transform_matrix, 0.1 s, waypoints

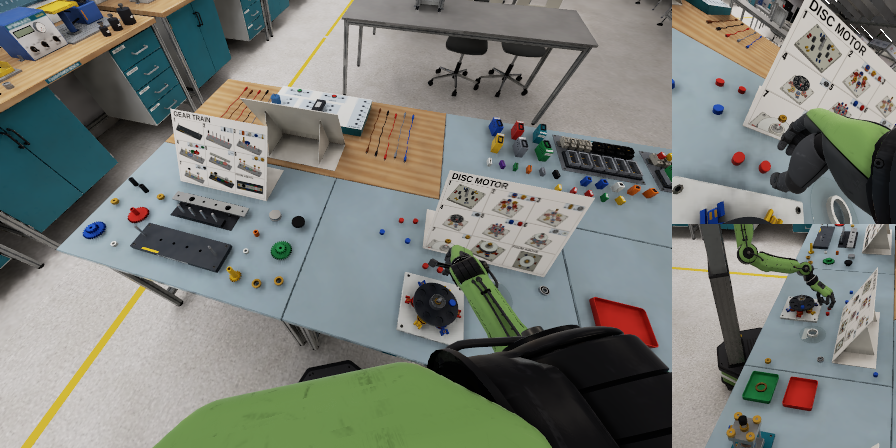R 407 -441 70, 4 -2 -100, 76 -65 5, 36, tips 15 22 124, 24 72 125, 6 73 125, -10 40 66. Base. Head -10 56. Camera 120 -13 856, 55 -10 -83, -18 -98 0
matrix: 0.652 0.757 0.045 0.407 0.758 -0.652 -0.018 -0.441 0.015 0.046 -0.999 0.070; gripper: 0.036; thumb: 0.015 0.022 0.124; index: 0.024 0.072 0.125; middle: 0.006 0.073 0.125; ring: -0.010 0.040 0.066
base: 0.000 0.000 0.000
head: -0.178 0.981

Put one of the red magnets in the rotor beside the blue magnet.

matrix: 0.644 0.764 0.044 0.417 0.765 -0.644 -0.025 -0.443 0.010 0.050 -0.999 0.035; gripper: 0.035
base: 0.000 0.000 0.001
